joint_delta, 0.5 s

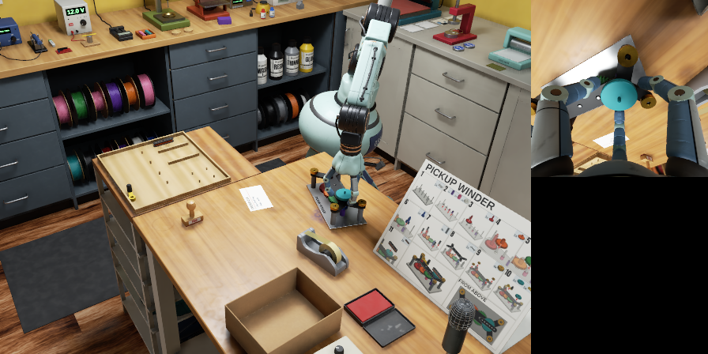R joints 75 41 83 11 53 23, 126 -567 891, 0 -1 -100, -26 -97 1, 62, tips 0 -39 147, 33 19 147, -34 20 147. Torso joints 233. Base. Camera 533 -1814 1824, -40 73 -56, 88 48 1

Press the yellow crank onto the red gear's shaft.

R504484494497523501502t500499500i501501500m499501500 B500500500
